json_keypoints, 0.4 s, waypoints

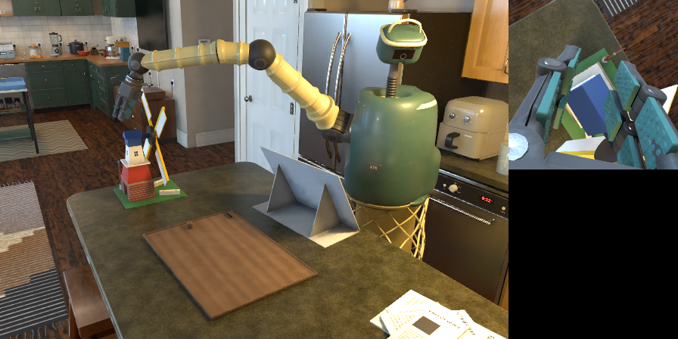R 661 -947 376, 14 -40 -90, -97 -25 -3, 35. Base. Camera 1878 414 797, -80 -48 -36, -51 86 0
{"arm": {"points": [645.1, -898.4, 484.9, 687.9, -940.0, 377.3, 634.7, -953.7, 375.4]}, "base": [0.0, 0.0, 0.000]}

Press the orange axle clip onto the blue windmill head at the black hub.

{"arm": {"points": [642.5, -889.2, 553.5, 685.3, -930.8, 445.9, 632.1, -944.5, 444.0]}, "base": [-0.1, 0.0, 0.000]}
